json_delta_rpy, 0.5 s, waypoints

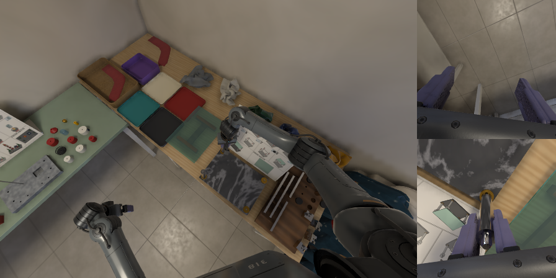R 485 -198 148, 0 0 -100, 21 98 0, 24. L 305 396 162, 0 0 -100, 0 100 0, 94. Base. Head -17 68. Camera 215 -17 986, 37 -11 -92, -30 -96 0

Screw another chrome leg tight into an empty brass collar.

{"right": {"position": {"x": -0.1, "y": -0.1, "z": 0.0}, "rotation": {"roll": 0.0, "pitch": 0.0, "yaw": -7.7}, "grip": 0.14}, "left": {"position": {"x": -0.1, "y": -0.5, "z": 0.1}}, "base": {"forward": 0.0, "left": 0.1, "turn_left": 0.0}}
